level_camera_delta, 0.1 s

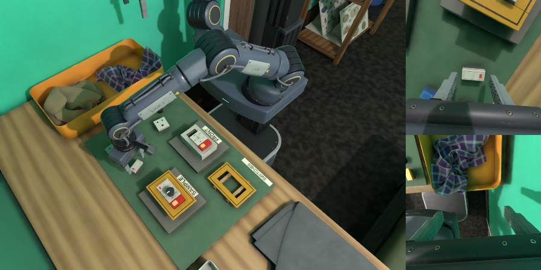R -250 596 961, 0 100 0, -67 0 74, 110. L -221 805 422, 0 100 0, -49 0 -87, 58. Base. Camera 866, 0 84 55, 100 0 0

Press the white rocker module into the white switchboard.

R500500500500500500500 L502517500 B500500500
